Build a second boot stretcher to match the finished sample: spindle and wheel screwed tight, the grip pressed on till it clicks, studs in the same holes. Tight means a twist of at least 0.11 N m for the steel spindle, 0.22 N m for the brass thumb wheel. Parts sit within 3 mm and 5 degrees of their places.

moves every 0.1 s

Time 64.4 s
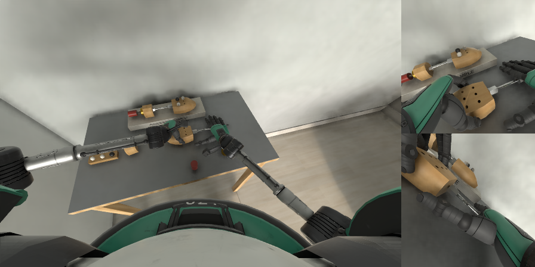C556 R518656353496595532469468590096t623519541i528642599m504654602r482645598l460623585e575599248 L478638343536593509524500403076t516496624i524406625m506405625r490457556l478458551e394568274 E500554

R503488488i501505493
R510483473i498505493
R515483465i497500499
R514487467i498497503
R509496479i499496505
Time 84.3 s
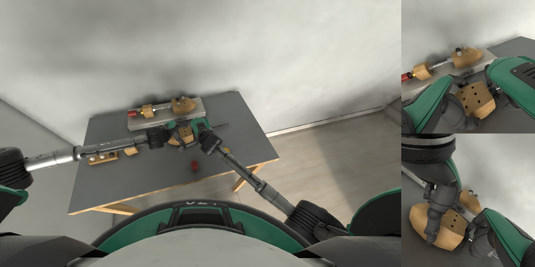C556 R494640350491594532472466590006t515529624i516557625m506544569r490541561l479540555e565600251 L478639342536593510525500403076t517496624i524406625m506405625r490457556l478458551e394569273 E500554

R499498503485500495500m500500497r500500497l500500498
R499498503484499495500e498491528
R499498503483499495500m500500497r500501497l500501498e500488533
R499498503483500495500
R499498503483500494500i508463476m500500497l500501498
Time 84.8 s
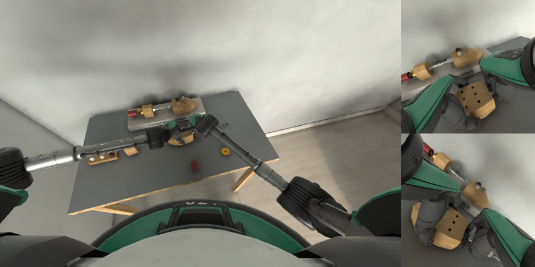C556 R493641350499600504471496595006t516529624i516556625m506544565r490541557l479541552e563596265 L478639342536593509525500403076t516496624i524406625m506405625r490457556l478458551e394569273 E500554

R499498503484500494500
R499498503484500494500t504541480i508463477m500501498r499501499l500501499
R499498503483500495500
R499498504483500495500
R499498504484500495500
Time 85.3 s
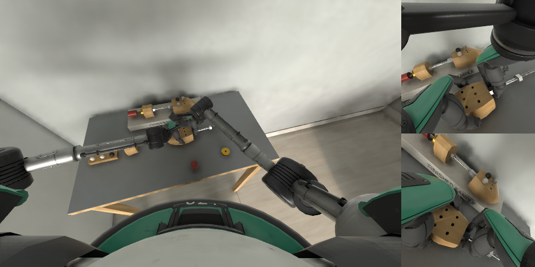C556 R493641350508597478471523593006t516529624i516556625m506545563r490542556l478542551e555591276 L478639342537593510525500403076t517496624i524406625m506405625r490457556l478458551e394569273 E500554

R499498504484500494500 L500504499
R499498504484500494500e481477526
R499498503488500496500e488480521
hold
R500497501
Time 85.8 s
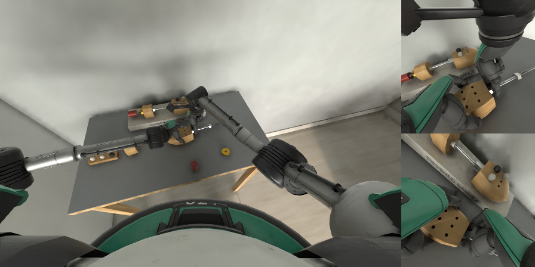C556 R493641350514589457474545585003t515532623i516556625m506545563r490542556l478542551e547583285 L478639343536593510526500403076t519496624i524405625m506405625r490457556l478458551e395569273 E500554

hold
hold
hold
R500497501501500500500t503525490i505474487r500501500
R500496500503500501500t501506498i501493498r500501500 Lt498454491i498526500
Rt500499500i500501500r500499500
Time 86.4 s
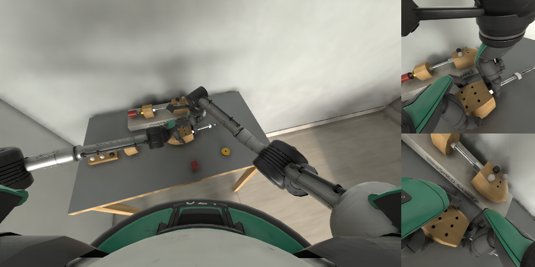C556 R493641350514590460474543587004t515531623i516557625m506545563r490543556l478542551e548584284 L478638343537593510526500403076t518496624i524406625m506405625r490457556l478458551e395569273 E500554

Rt500499500i500501500r500499500
Rt500499499i500501499
Rt500500499i500499499
Rt500496500i499505499m500500502r500499502l500499501
Rt500490500i499513499m500497504r500498503l500500503
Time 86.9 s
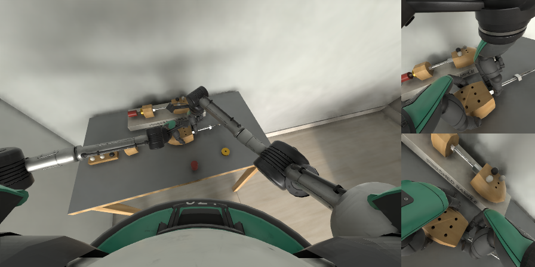C556 R493640351513591460474542587011t515527623i516562625m507545563r490541557l478542551e549584284 L479639343536593510525501403076t517496624i523406625m506405625r490457556l478458551e395569273 E500554

Rt500490501i499515499m500500505r500499506l500499504
Rt500495501i500508501m500498505
Rt500500501m500500506r500500503l501498504
Rm500500506r500500502 Lt498454491i499526500m501523497
Ri500499500r500500502l501499503
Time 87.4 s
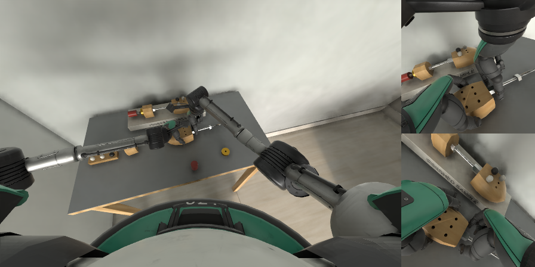C556 R493640351513591460474542587024t515519625i515574626m507543572r490540563l478539557e549584284 L478639343536593510525501403076t517496624i524406625m506405625r490457556l478458551e395569273 E500554

Rr500500502
Rt500497500i500503500m500500501r500500502l500500502 Lt498469497i499517501m500515499
Rt500491500i500508500l500500501 L500502499t499493500i499504500m500504500
Rt500486500i500514500 L500500499t500501500i500499500m500499500
Rt500483500i500516500 Lt500501500i500499500m500499500
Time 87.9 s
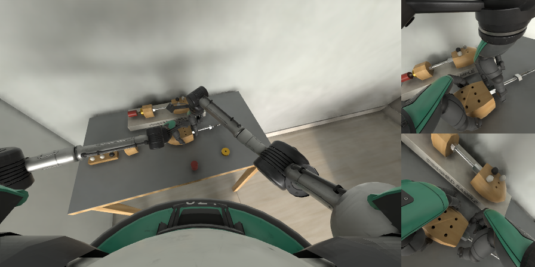C556 R493640350513591460474542587038t515509625i515582626m507544574r490540566l479539559e549584284 L478639342536593510525500403080t518498624i524404625m506403625r490457556l478458551e395569273 E500554

Rt500485500i500516500 Lt500501500i500498500m500499500
Ri500517499 L500500499t500502499i500498500m500498500
Ri500517498 L498498499t499506499i499498501m500494500r500501502l500501501
Ri500516497 L492493498t499513499i499492499m500490500r500503504l501503503
R503500501i500516496 L483486496t498513499m500492500r500501505l501502506
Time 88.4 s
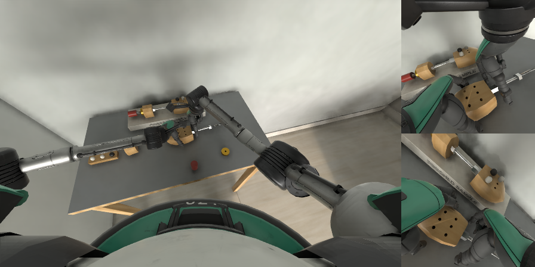C556 R493639351513591461473541587055t515497625i515591627m507544574r490540566l479539559e549584285 L476637342536593510525500403096t517508624i523397625m506394625r490459559l478460553e393568273 E500554

R511489504i500516496 L475478494m500497500r500501503l501502505
R514476505500500501500i500512496 L467471493m500501500r500500502l500500502
R504467501502500505500i500498501 L458468495t499500500r500500502l500500502
R487470494503499508500i500492502 L450469497r500500502
R465481487504499511500i500491503 L444471500r500500502
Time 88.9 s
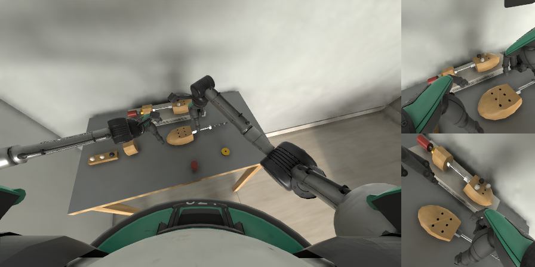C556 R492627350506593464470536588059t515497625i515600625m507544574r490540566l479539559e553584284 L455623339536593510525500403096t515513623i523394624m506393625r490459563l478461558e379554262 E500554

R448490482504500513500 L442473503t500499500r500500502l501500502
R441493480505500514500i500498500e483508489 L441474504r500500502
R442493480506500514500e490504495 L441473503500500499500r500500502
R443492480506499515500e495499501 L442473502
R443491479506499515500e496495505 L443472503r500501501
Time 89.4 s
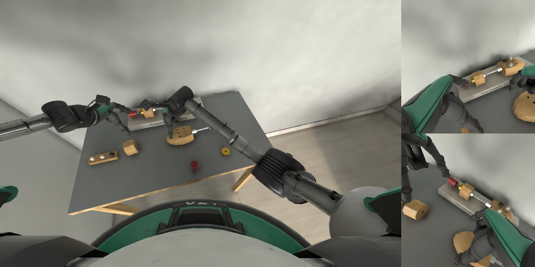C556 R462623341483595473462519591058t515497625i515596625m507544574r490540566l479539559e547587280 L425609341536593509525500403096t515512623i523394624m506393625r490459565l479461559e371535245 E500554

R443490479506500515500e496490510 L443472503
R443491480506500514500e494486515 L443474502
R446492481505500512500e489484516 L445475502
R452496483504499510500e485483514 L450477502500500500500
R464507487503500507500e486486510 L458480501
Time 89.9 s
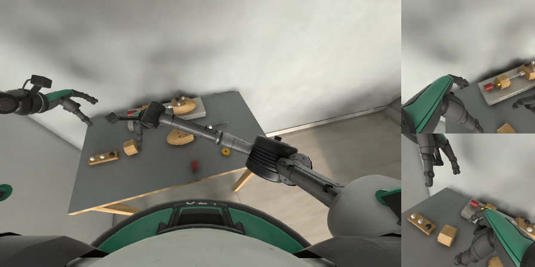C556 R433620332464591482459502591058t515497625i515597625m507544574r490540566l479539559e542580287 L397597342536593509525500403096t515512623i523394624m506393625r490460566l479461559e370526234 E500554

R477514491502500504500e489490507 L469485500
R490512496e495495503 L484492500
R498504500500500501500
hold
hold
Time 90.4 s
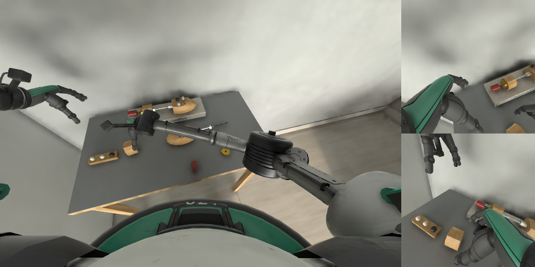C556 R429624330462591483459500591058t515497625i515597625m507544574r490540566l479539559e539577289 L391594343536593509525500403096t515512623i523394624m506393625r490460566l479461559e370525233 E500554

hold
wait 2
Ri501501500m499500503
Rt500497500i503504501m499503520
Rt500493499i506507500m498524542
Rt501492498i507507499m500547544
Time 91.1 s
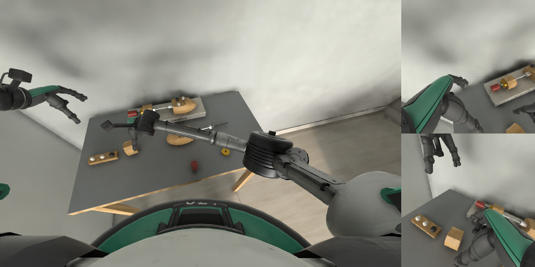C556 R429624330461591483459500591065t515494625i518601625m505547596r490540566l479539559e539577289 L391594342536593509525500403096t515512623i523394624m506393625r490460566l479461559e370525233 E500554

Rm501558529
Rt500497499m502537509
Rm501520501
Rt500499500i501503499
hold
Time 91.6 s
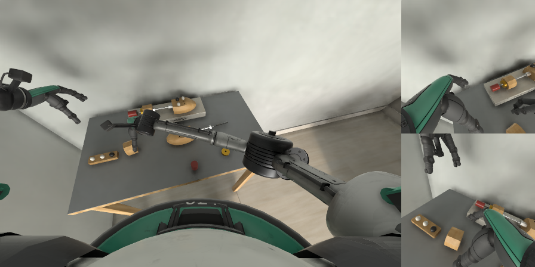C556 R429624330462591483459500591096t515488623i523603625m506605625r490540566l479539559e539577289 L391594343536593509525500403096t515512623i523394624m506393625r490460566l479461559e370525233 E500554

hold
hold
hold
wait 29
R495512501t500504501i500496501m500496500e494495503
R489525502t500505501i500495501m500495500e486490504
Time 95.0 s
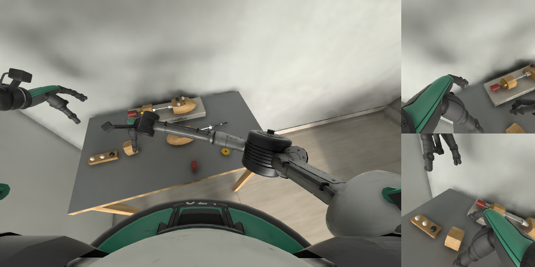C556 R428627331462591483459500591096t515490624i524602626m506604625r490540566l479539559e538576289 L391594343536593509525500403096t515512623i523394624m506393625r490460566l479461559e370525233 E500554

R486531500500501500500i500495501m500495500e480491500
R486530499t500506500i500500499m500495500e479497494
R488526497m500495500e481502490
R492520496i500504498e485503490
R496510497
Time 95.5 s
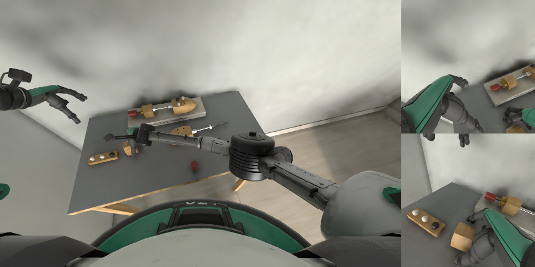C556 R422640330461591483460500592084t515497624i523595627m506597625r490540566l479539559e528575287 L391594343536593509525500403096t515512623i523394624m506393625r490460566l479461559e371525233 E500554

hold
Rt500503501i501507498m500499500
Rt500500501i501504498m501500500
Ri501503498m501500500
Ri500502498m500501500
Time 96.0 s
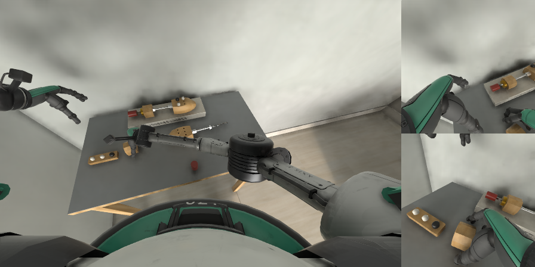C556 R422640330461591483460500592083t515497625i524595627m507596625r490540566l479539559e527575286 L391594343536593509525500403096t515512623i523394624m506393625r490460566l479461559e370525233 E500554

Ri500503498m499500500
Ri500504498
Ri501504498
Ri501504498
Ri501504498
Ri500504498
Ri500504498
Ri500504498
R500500499i500504498
Ri500504498
Ri500504498
R500499500i501504498
Ri501504498
Ri500508498m500498500
Rt500503500i500505498m500495500
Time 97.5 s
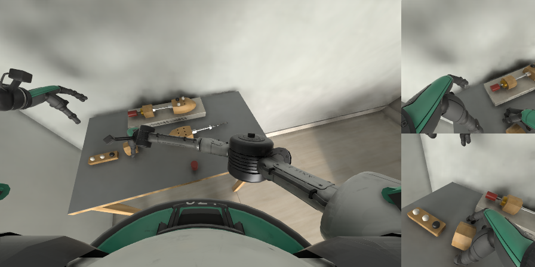C556 R422640330461591483460500592084t515497625i524598627m506595625r490540566l479539559e527575286 L391594343536593509525500403096t515512623i523394624m506393625r490460566l479461559e370525233 E500554

R500500500
Ri500499499m500495500
Rt499502499i500497499m500495500
Rt499502500i500496500m500495500
Rt500503500i500495500m500495500
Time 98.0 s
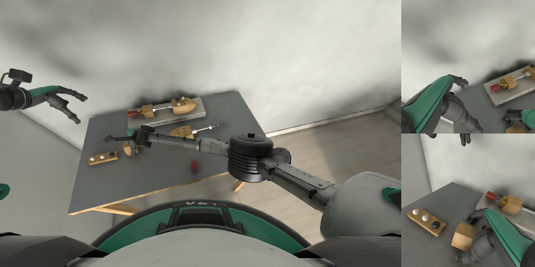C556 R422641330461591483460500592075t515501624i523596625m506588625r490540566l479539559e527575286 L391594343536593509525500403096t515512623i523394624m506393625r490460566l479461559e370525233 E500554

Rt500504500i500495500m500495500
Ri500495500m501495500
Rt500503500i500495500m501495500
Rt500504500i500495500m500495500
Ri500495500m500495500
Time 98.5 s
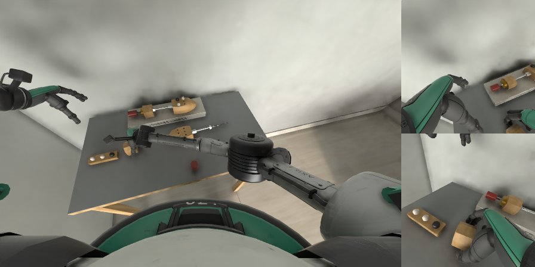C556 R422641330461591483460500592061t515507625i523587625m506580625r490540566l479539559e527575286 L391594343536593509525500403096t515512623i523394624m506393625r490460566l479461559e370525233 E500554

Rt500503500i500495500m500495500
Rt500504500i500495500m500498500
Rt500499500i500495500m500501500
Ri500495500m500501500
Ri500495500
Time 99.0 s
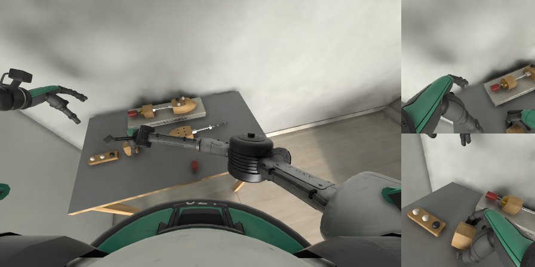C556 R422640330461591483460500592057t515507625i523580625m506579626r490540566l479539559e527575286 L391594343536593509525500403096t515512623i523394624m506393625r490460566l479461559e370525233 E500554

Ri500495500
Ri500495500
Rt500505500i500498500m500497499
Rt501518499i500494499m500492498r500501498l500500498
Rt502529496i499489498m499487497r500500497l501500497
Rt502530495i499487497m499487496
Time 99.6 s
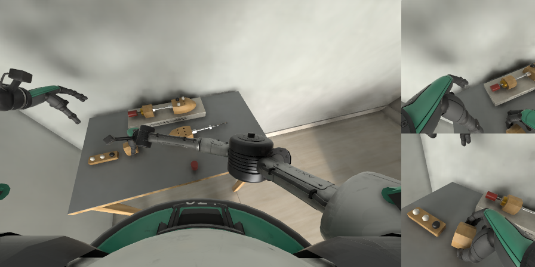C556 R422641330461591483460500592052t515510625i524577625m506577625r490540563l479539557e527575286 L391594343536593509525500403096t515512623i523394624m506393625r490460566l479461559e370525233 E500554

R500494500t502530495i499484497m499484496r500500497l501501497
R500486500i499483497m500484496r500500497
R502475501l500500498
R507467502t502531494r500500497l500500498
R518462505500501500500e527491518 L509502500
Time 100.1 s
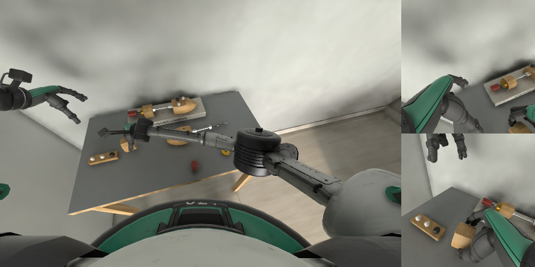C556 R423631330461591483460500592051t515510625i524576625m506576625r490540560l479540554e531574289 L391594343536593509525500403096t515512623i523394624m506393625r490460566l479461559e371525233 E500554

R532462509i498485497r500501497l500501498e538487522 L523507500500499500500
R545468514e548488520 L538513501
R554477517500500500500e553491514 L548516501
R558486518499501500500r500501499l500501499e555494507 L554518500500499500500
R560490518e554493502 L557519500
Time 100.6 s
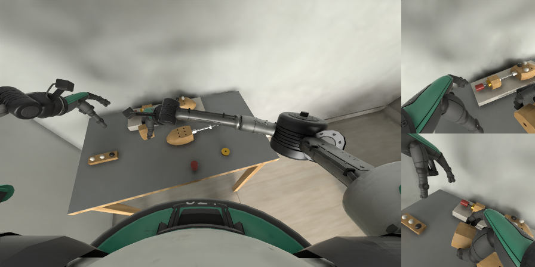C556 R448616338460591485463499593051t515510625i524576625m506576625r490541557l478541552e555569297 L413602342536593510526500404096t515512623i523394624m506393625r490460566l479461559e370528237 E500554

R560494518499501500500e552492498 L558519500500498500500
R560496519500501500500r499501499l500500499e550491495 L558519500
R560498519500501499500e548490492 L558520500500498500500
R561499519e546488490 L558520501
R560499519499501500500e543487488 L558519501500499500500e515530537
